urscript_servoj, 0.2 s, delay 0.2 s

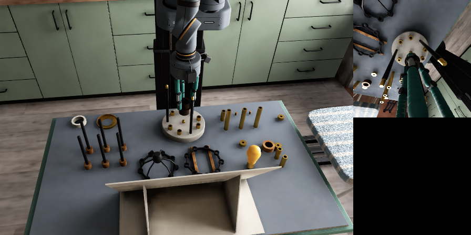R joints -40 61 39 132 -2 11 -10, 438 -1 137, -1 1 -100, -27 -96 0, 37. Torso joints 880. Base. Camera 1279 -61 863, -72 3 -69, 3 100 1
servoj([-0.6896, 1.0681, 0.6861, 2.3024, -0.0302, 0.1910, -0.1755])
rq_move(180)
set_torso([0.880])
set_base([0.000, 0.000, 0.0000])

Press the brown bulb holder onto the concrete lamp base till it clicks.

servoj([-0.7393, 1.1356, 0.8022, 2.2600, 0.0081, 0.0960, -0.1847])
rq_move(197)
set_torso([0.879])
set_base([0.000, 0.000, 0.0001])
